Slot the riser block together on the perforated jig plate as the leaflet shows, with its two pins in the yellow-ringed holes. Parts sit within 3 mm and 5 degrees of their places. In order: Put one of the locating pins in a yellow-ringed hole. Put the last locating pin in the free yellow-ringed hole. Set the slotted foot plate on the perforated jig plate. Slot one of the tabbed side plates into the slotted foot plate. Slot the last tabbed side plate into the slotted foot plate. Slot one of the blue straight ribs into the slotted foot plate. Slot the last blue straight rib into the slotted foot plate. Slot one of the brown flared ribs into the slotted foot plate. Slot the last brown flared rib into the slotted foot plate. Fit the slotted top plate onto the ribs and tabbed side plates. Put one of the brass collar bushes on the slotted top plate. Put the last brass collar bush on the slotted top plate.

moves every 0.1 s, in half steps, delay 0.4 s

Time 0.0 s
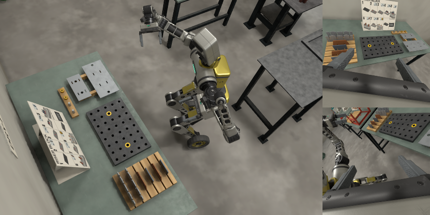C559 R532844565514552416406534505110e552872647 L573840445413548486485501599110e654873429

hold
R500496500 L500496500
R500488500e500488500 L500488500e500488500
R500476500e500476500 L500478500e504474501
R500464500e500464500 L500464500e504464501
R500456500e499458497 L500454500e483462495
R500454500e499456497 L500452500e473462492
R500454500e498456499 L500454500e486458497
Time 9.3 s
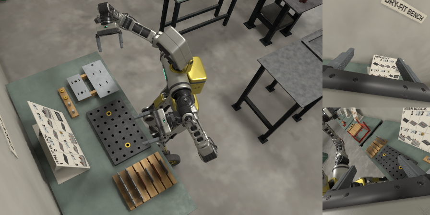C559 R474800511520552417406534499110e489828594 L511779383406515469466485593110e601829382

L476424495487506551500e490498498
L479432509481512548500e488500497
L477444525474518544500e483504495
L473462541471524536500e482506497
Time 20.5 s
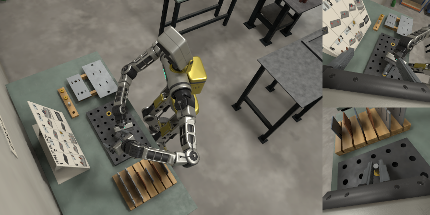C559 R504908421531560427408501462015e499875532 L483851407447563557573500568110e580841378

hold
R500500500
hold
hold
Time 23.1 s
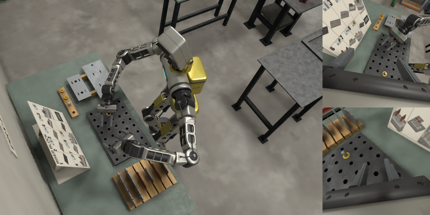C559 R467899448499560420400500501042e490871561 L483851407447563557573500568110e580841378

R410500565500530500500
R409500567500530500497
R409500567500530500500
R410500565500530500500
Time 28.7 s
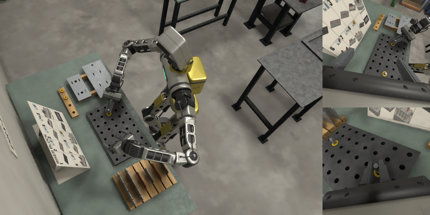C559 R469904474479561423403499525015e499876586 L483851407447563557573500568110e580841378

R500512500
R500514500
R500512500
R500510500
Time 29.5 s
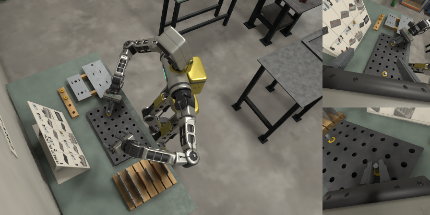C559 R470909474479561423403499525015e499877586 L483851407447563557573500568110e580841378

R500502500500500500517
hold
hold
hold
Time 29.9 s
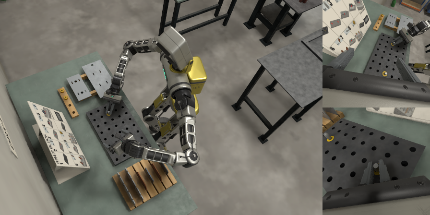C559 R470910474479561423403499525015e500878586 L483851407447563557573500568110e580841378

R500496500 L501502503
R502478507 L497508518498492495500
R502456516501500498506 L493518540495486490500
R500448528503502497500 L487526561495478485500
R494450538506506496521 L485534576495472481500
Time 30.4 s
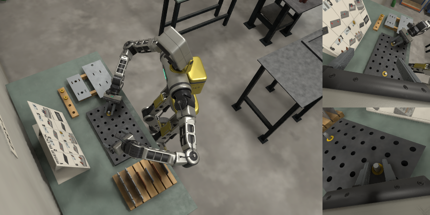C559 R470911474479561423403499525032e500878586 L483851407447563557573500568110e580841378

R483468554510510491500 L485536582495470481500
R474484565514514486519 L483536586495470479500
R467492577518518481500 L485538588498470478500
R464494585521520480517 L485538588498470478500
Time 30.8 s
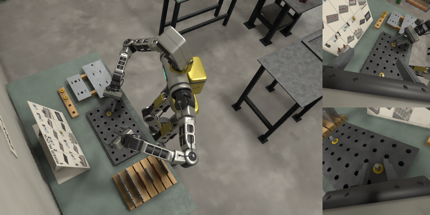C559 R470903478480562424403500526038e499874589 L481854415446568550566497575110e578842378

R463494589521520478500e501458535 L485538588500470478500
R464496591520520478512e502458533 L486538591502470477500
R463496593518520477500 L485538593503470475500
R463496593518520475507 L485538593505470476500
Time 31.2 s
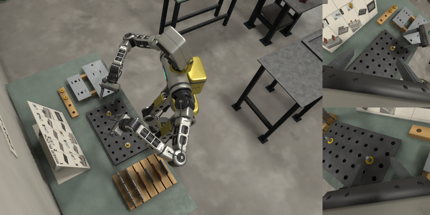C559 R465898492478571433407506536072e499868597 L478863433448578536547491588110e563849380

R463496595517518474500 L486538596506470479500
R465498594515518474500 L486540596506470479500
R463500595515518472500 L485538597509470478500
R462502597515518472500 L486540600511470478500
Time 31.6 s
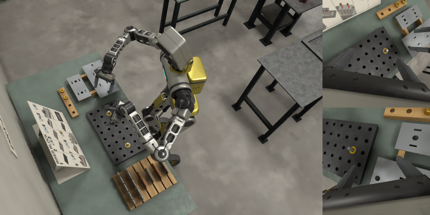C559 R457897511482583447415514551101e500859604 L475871453456586526524484596110e542855390

R464502598512516470500 L486540602513472479500
R466500598510516469500 L486538602514472482500
R465500594509516471500 L486538602516472482500
R467500588508514473500 L484538601516472482500
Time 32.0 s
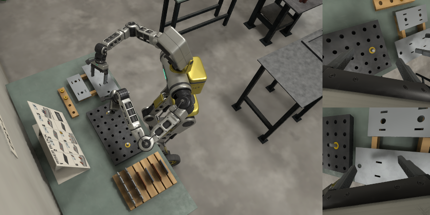C559 R449897532494591459428524565108e500854608 L471879474466591521499477597110e524860407

R475502570506510479500 L483536599517474485500
R481500548504508484500 L484534595516476487500
R490500524 L490528575514480491500
L491518555511486494500
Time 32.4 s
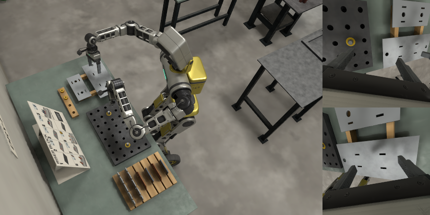C559 R441897553510594466443533575108e499851607 L468888497475594524474470592110e515864425

L493508528
hold
L500500500
hold
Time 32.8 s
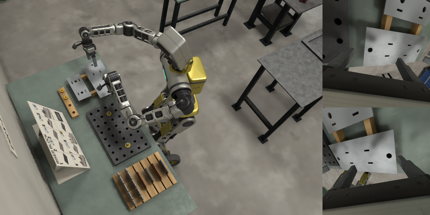C559 R437896565520593468452538579108e495849603 L465896516480593530455464582110e512868442

R499504502 L500504500
R500518500 L498518499
R501532498 L497532501
R501538496 L499538504
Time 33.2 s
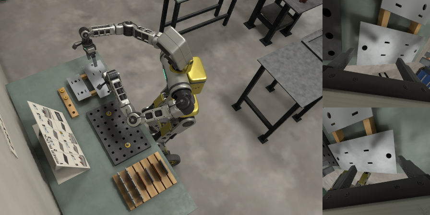C559 R437897565519593468452537579108e495849603 L464897520480593532452463579110e511868444

R501536496 L498536506
R505526493 L495526507
R506516491 L494514509
R506506490 L494504510
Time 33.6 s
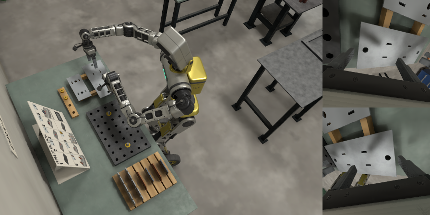C559 R437901564519593468452537579108e495851603 L464901520480593532452463579110e512870444

R509502488 L492500514
R510500487 L492498514
R511498483 L492496514502500501500
R509498482 L492492514504500501500
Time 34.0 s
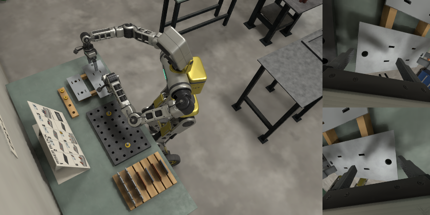C559 R438906563519593468452537579108e496853602 L463906522480593532452463579110e513871446

L494492515
R507496481495498496500
hold
hold
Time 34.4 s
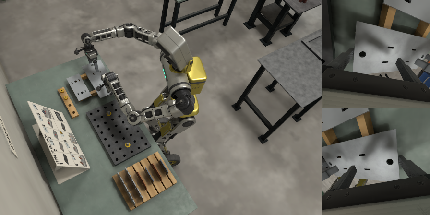C559 R439907562518594470452535580110e497854603 L462907523482594530451465580110e512871448

R509476482 L494470515
R509456482 L495450513
R510438474 L499434508
R515438463 L504434495
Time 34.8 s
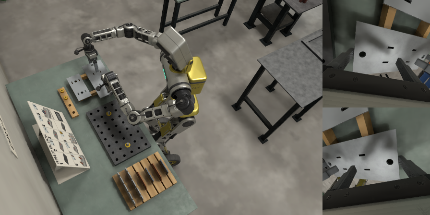C559 R439907562518594471452534581110e497853603 L462907523482594529451466580110e512870449

R522454440 L510450474
R530472419 L520468454
R535482404 L526480439
R540486400 L526484433
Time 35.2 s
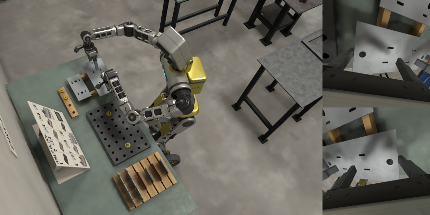C559 R439899561518594471453535581110e497851604 L462900522482594529451466580110e511868448

R540490398 L527488431
R540490398 L527486431
R542490398 L530486430e541514434
R542488398 L530486430
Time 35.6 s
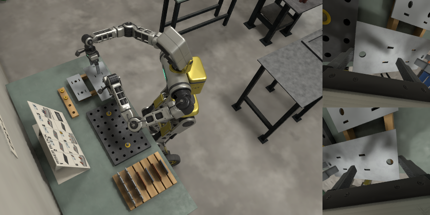C559 R444896548518594471453535581110e495851603 L468896508482594530451465580110e513868437

R542488398 L530488430
R542488398 L527488431
R541490400 L527488431
R542488398 L528488429
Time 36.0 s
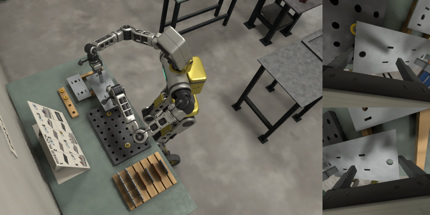C559 R451896530518594471452535581110e493853597 L475896491482594530451465580110e521871421

R542488398 L528488429
R544488399 L528488429
R543486401 L527488431
R541486400 L527488431
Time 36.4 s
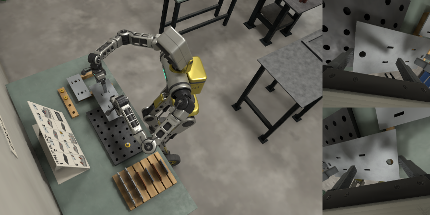C559 R458896512518594471452535581110e489855589 L481896473482594530451465580110e532872406

R541486400 L528488429
R543488401 L527488431
R544486404 L526488433
R542488409 L524490439
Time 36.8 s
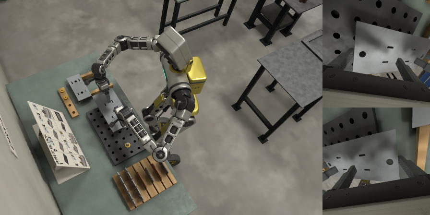C559 R465896494518594471452535581110e485856577 L488896455482594530451465580110e547869394

R534498425 L518500455
R526508446 L510510476
R518516466 L501518496
R513516477 L497518507
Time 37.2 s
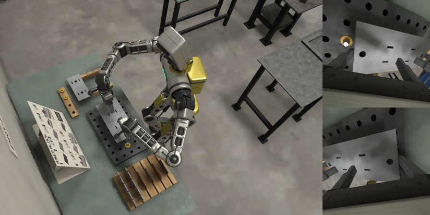C559 R471896477518594471452535581110e484856563 L495896437482594530451465579110e563861384

R513506484 L495508513
R512494485
hold
hold
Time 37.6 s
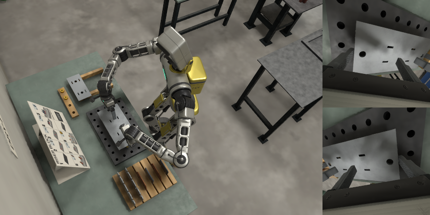C559 R474901470518594471452535581110e484857555 L498900430482594530451465579110e572856381

L494490515
hold
R512486485494498500500 L494492515504502506500
R512488485 L494494515505502509500
R512492485496500500500 L494496515
R512496485 L494496515
R512496485 L494498515
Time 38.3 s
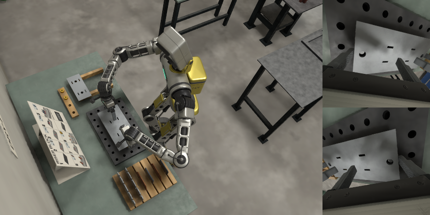C559 R474903470518594470452535580110e485859555 L498902430482594530451465579110e572857381

R512496485 L494498515
R510496485 L494498515
R510498485 L494498515
R512498485 L495500513
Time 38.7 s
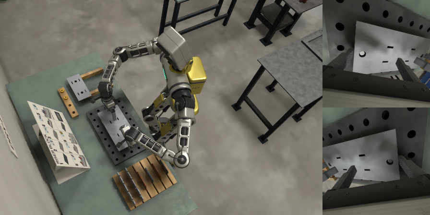C559 R474904470517594471452534581110e485859555 L498903430480593530451464580110e573857381

R512496485 L495500513
R510494485 L494496515
hold
hold
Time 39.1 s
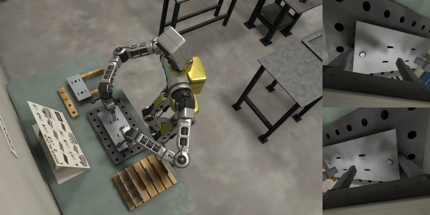C559 R474906470517594471452534581110e485860555 L498906430480593530451464580110e573858382

hold
R509486488 L496488511
R508486490 L499488508
R507486494 L500488504
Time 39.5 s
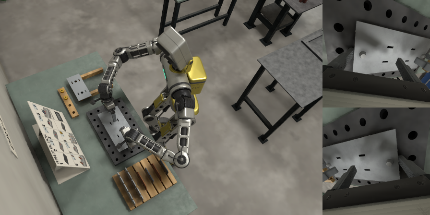C559 R474908470517594471452534581110e486861555 L498907430480593531451464579110e574858382

R503488497 L501488503
R500488500 L502490501
R494498509498500499500 L504494495
R493500512 L506500490
R494496510 L507496488
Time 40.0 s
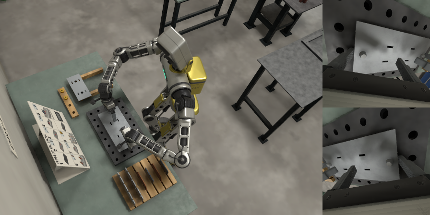C559 R474907470517594470452535580109e486861556 L498907430480593531452463579110e575857381

R495476507 L506476491
R496454505 L501456496500502500494
R496442511500498504500 L502444490497504501500
R490440524500496506500 L505444481495510502484
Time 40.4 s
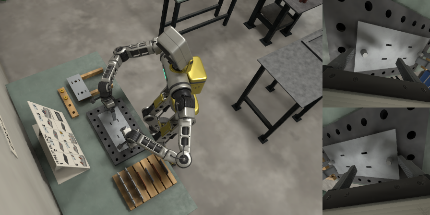C559 R474906471518593468451536579108e485861557 L499906429479592532453461579110e576855381

R481448544497494512500 L509464467491518507500
R471460564497492518500 L510488452488524508484
R464466580496490522500 L511498444487528512500
R460464592494488526500 L513498441486530514484
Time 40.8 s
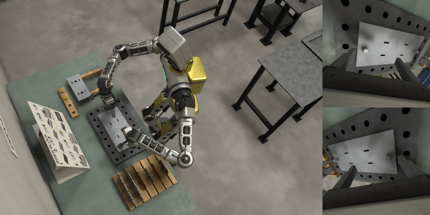C559 R473898473517593468451536579108e484857559 L500898427479592532454462580104e577852380

R458464595492488527500 L513498439486532514500
R458466595492488527500 L513498441488532515487
R458474595492486527500 L513500441489532517500
R457476597490484526500 L512498442489532517491
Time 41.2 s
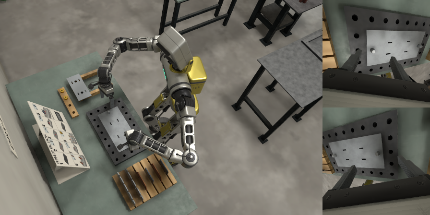C559 R467888486507594467442531575108e483852572 L502893418478593528471466589074e582844378

R457480597488484525500 L512498442491532518500
R457484597488484525500 L509498443493532519495
R457488597486484525500 L511498444495532519500
R457492597484484524500 L510498446495532517500
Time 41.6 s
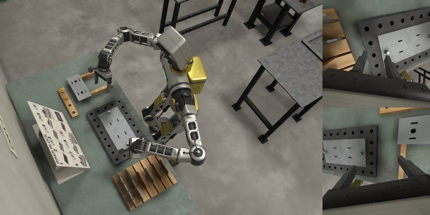C559 R458881506491591460429522567108e489850593 L505893405473593525496473596045e590831379

R457494597484482524500 L510498446497532518500
R457496597484482524500 L512498449497534518500
R460496596482482523500 L512498449499534519500
R462496590483482521500 L512498449501534520500
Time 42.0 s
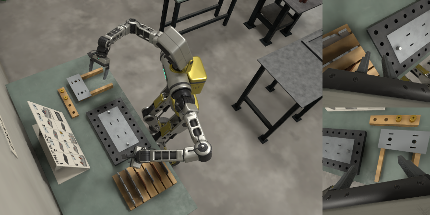C559 R448877528480584450418514556108e502849611 L507893393466590527523480595031e595822381

R470496572484486518500 L511500451501532520500
R478498550489490513500 L511500451502532518500
R490498526495494507500 L513498451503534519500
L513498451506534517500
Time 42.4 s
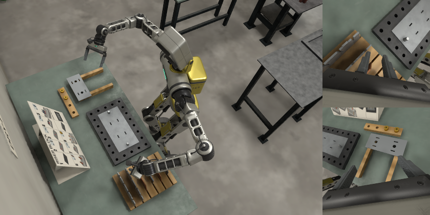C559 R439876549474573436410505543108e514848622 L510892381462586535547486587031e596822381

L512498453507532516500
L511498455505530515500
L509498465504524512500
L507500477503518508500
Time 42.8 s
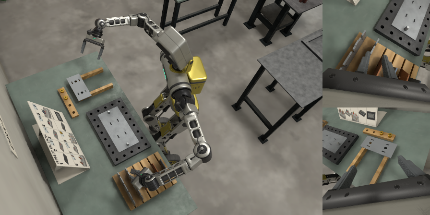C559 R435875561473564428407500536108e517848624 L512892370460579546569493572031e594827380

L504500489
L501500496502502501500
R500500500
hold
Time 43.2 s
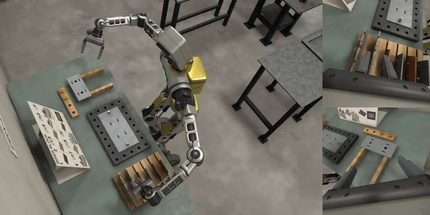C559 R435875561473564428407500536108e517848624 L515891361462572558583499555031e586837378

L497504501500500500494
L495516507
L491532512498500499492
L490536515
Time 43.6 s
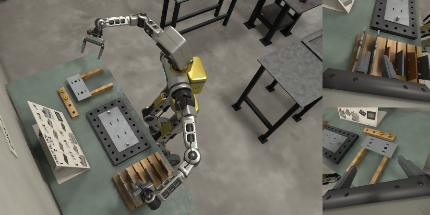C559 R435875561473564428407500536108e517848624 L516891359464571561585499552031e584840378

L490534513
L494532510
L494528509
L498516506
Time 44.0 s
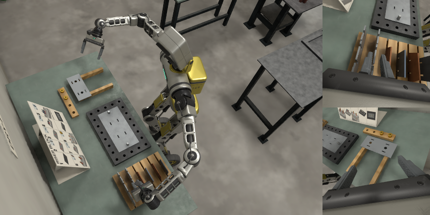C559 R435875561473564428407500536108e517848624 L514894361464571560585500552021e584841378

hold
L500500500
L500500500500500500479
hold
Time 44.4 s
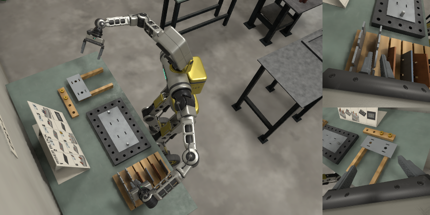C559 R435875560473564428407500536108e517848624 L513901363464571560585500552021e583843378

hold
hold
hold
hold
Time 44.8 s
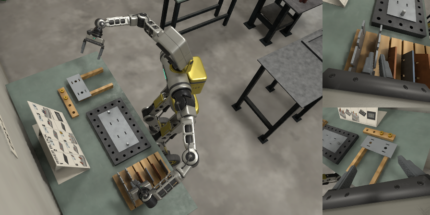C559 R435875560473564428407500536108e517848624 L513902363464571560585500552004e583843378

L500476500
L500452500500500500500
L500426500
L501414503
L496420516
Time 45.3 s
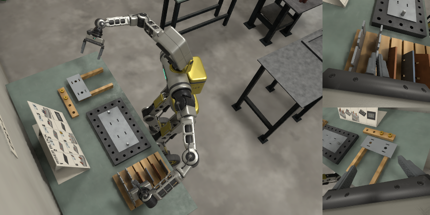C559 R435875560473564428407500536108e517848624 L513902363464571560585500552005e583843378

L491436533502500501500
L484460556503500499500
L481480576503500497500
L477494590503500497500
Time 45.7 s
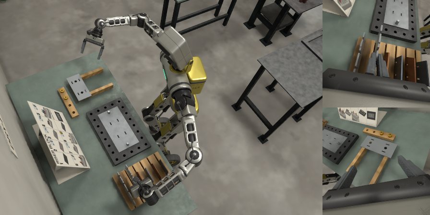C559 R435875560473564428407500536108e517848624 L513887364464572560585500552005e586838378

L475498596503500497500
L476498600503500497500
L476500600503500497500
L474502599503500497500
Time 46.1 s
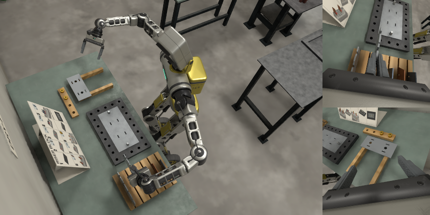C559 R435875560473564428407500536108e517848624 L509880377465572561585498552005e590832379

L474504599503500497500
L474506599503500497500
L474508599503500497500
L475510597503502497500
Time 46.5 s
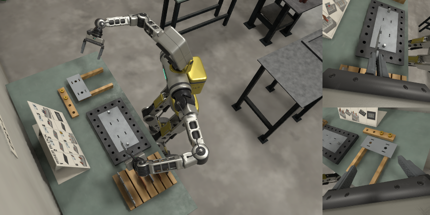C559 R435875560473564428407500536108e517848624 L503881399467571562585494552005e592830379

L475510597503502497500
L475514597503500497500e450548502
L475514597503500497500e442544505
L477514592503500497500e442546510
